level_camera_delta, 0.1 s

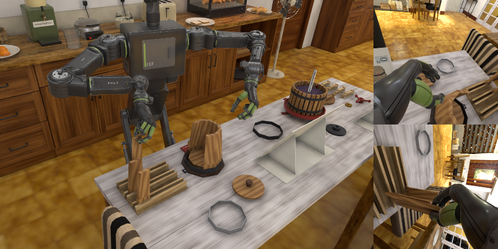R -165 687 920, -45 71 -54, 83 11 -54, 8, tips 15 36 125, 22 60 123, 4 59 120, -10 40 66, -21 39 60. L 243 647 1081, -64 71 -30, -53 -11 84, 35, tips 15 -22 124, 24 -72 125, 6 -71 125, -10 -40 66, -21 -39 60. Base. Camera 1679, 2 55 83, 100 -4 0

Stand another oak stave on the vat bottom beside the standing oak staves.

R519494509500481500492t500515495i500494498m500494498r500500500l501500500 L500500500500500500499t500500500i500501500m500500500r500500500l500500500 B500500500
